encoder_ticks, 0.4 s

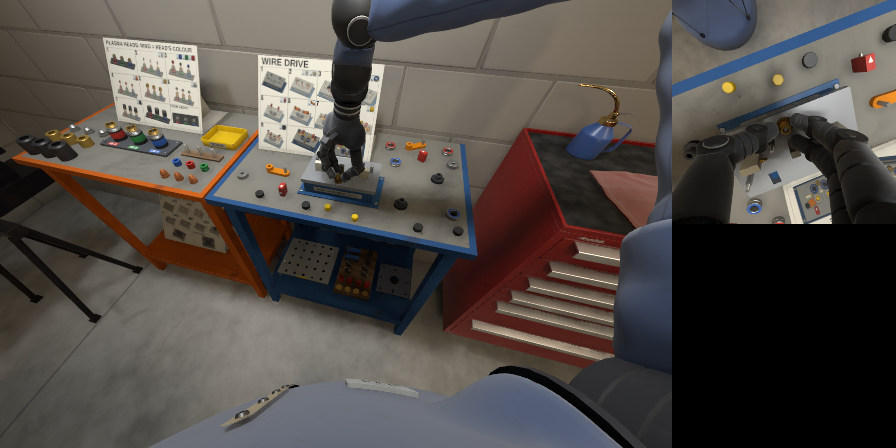R joints 118 30 -110 118 -69 14 131, 679 -59 95, 7 7 -99, 68 72 10, 14, tips 0 -19 176, 15 17 178, -15 19 178. Torso joints 605. Base. Camera 133 -10 535, 63 -4 -77, -7 -100 0
3387,2385,791,3386,1262,2207,3535,14,0,-19,176,15,17,178,-15,19,178,605,0,0,2048

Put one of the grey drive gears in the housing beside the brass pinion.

3419,2403,791,3384,1248,2243,3482,19,0,-24,176,15,22,178,-15,21,178,605,0,0,2048
